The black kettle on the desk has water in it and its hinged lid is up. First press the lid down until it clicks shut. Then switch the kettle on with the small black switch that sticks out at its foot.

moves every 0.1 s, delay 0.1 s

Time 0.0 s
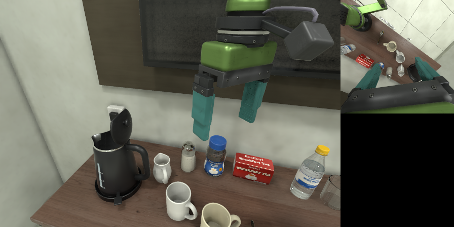C529 R521541310500600500413500451094e592514295

hold
R499501502
R497502504501499501497
R494504509502498502500
R492507514502497503494
R488510519503496504500
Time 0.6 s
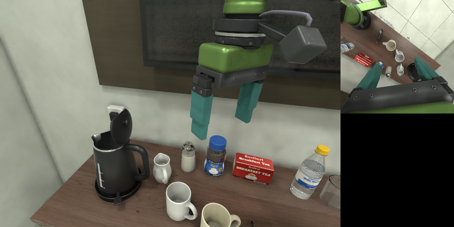C529 R520542312498600501414499449091e591514295

R485512523504494505495
R483513525504493505500
R481514528505493506495
R479515529506492507500
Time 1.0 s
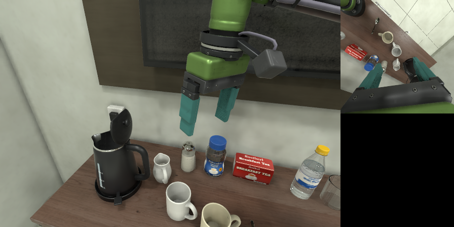C529 R514547321492600506418496442083e589514297

R477515530506491508495
R476515530506491509500
R476514531507491509494
R476514530508490509500
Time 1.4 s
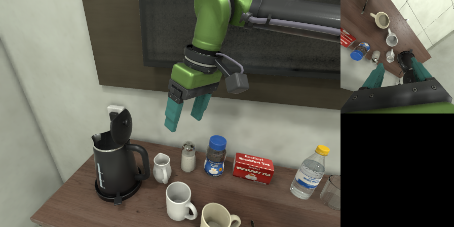C529 R506552332482598511426494433073e586515299

R476515529508489509494
R476514526507489509500
R476514524507490510495
R476512522508490510500
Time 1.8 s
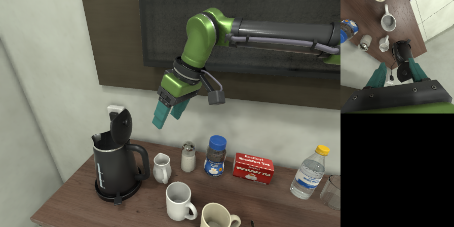C529 R495559345467593517438492422061e583516302

R476511519508490509495
R477510516507490509500
R479508514506490509495
R481507512506491508500
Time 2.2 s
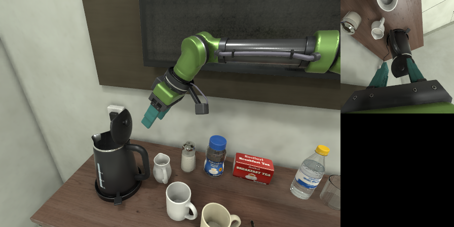C529 R484564354450584521452494412051e581517305

R482506510506492507497
R484506508506492507500
R486505506505493506500
R488504504504494505500
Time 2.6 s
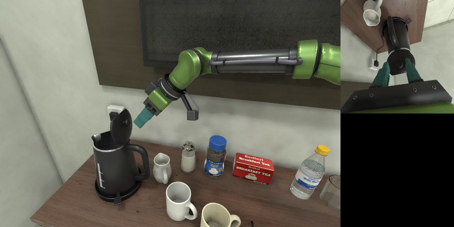C529 R476567359439577521465497407043e579519309

R489503503503495504497
R492502503502497503500
R495500502502498502500
hold
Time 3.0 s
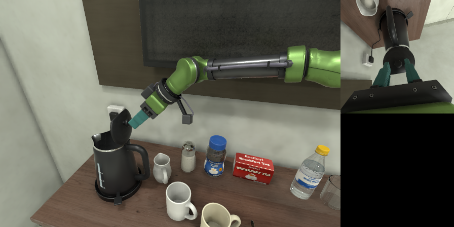C529 R472569361433572520471500404040e577520311

hold
hold
R498501500
R496501501
R495502501
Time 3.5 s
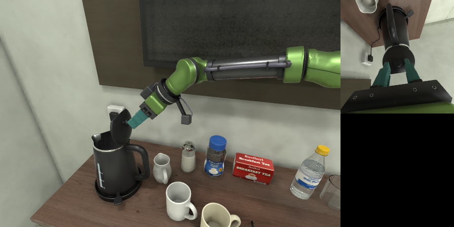C529 R471569361432571520472500404040e577520311

R495502502
R494502502
R494501502
R494501501
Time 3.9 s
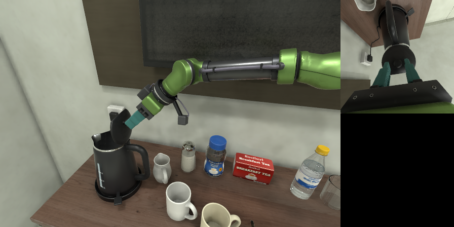C529 R469569361433571520472500404040e575521312

R495501501
R494501501500500501500
R494501502
R494501502
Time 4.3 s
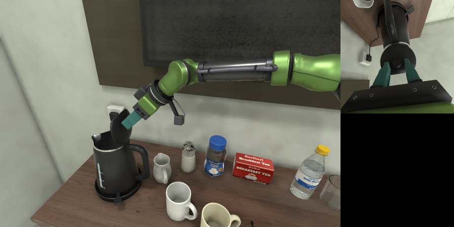C529 R466570362432571520472500404040e573522313

R495501502
R495501502
R494501501
R494501501
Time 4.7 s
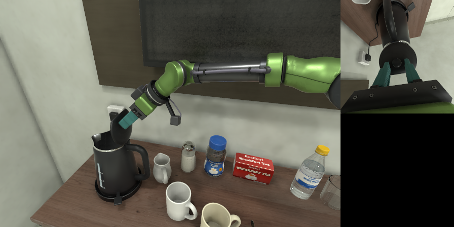C529 R464570363432571520472500404040e571524314

R494500501
R495500501
R494501501
R494501502
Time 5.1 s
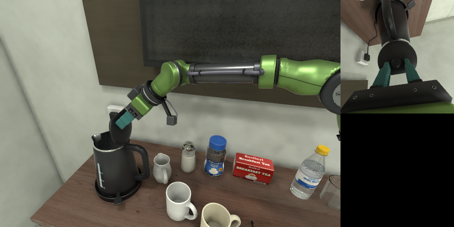C529 R461570363432571520472500404040e569525315

R494501502
R495500502
R495501502
R495500503
